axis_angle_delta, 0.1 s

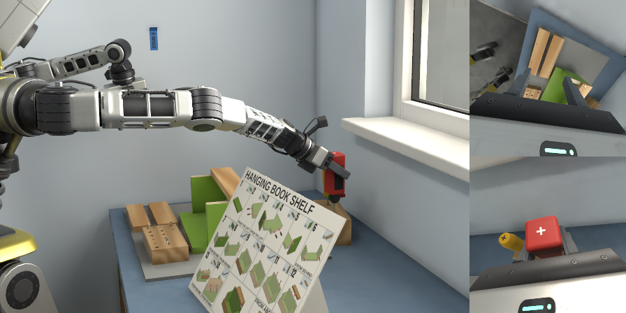R 701 -514 184, 70 -42 -57, -52 -86 0, 42. L 503 48 299, 18 0 -98, 85 -50 15, 64. Base. Camera -804 -1334 613, 77 60 -22, 61 -79 -3

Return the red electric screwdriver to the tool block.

right position: 0.0 -0.1 -0.9; rotation: -0.70 0.71 -0.02 0.4; gripper: 3.2
left position: 0.0 0.0 0.0
base: 0.0 0.0 0.0
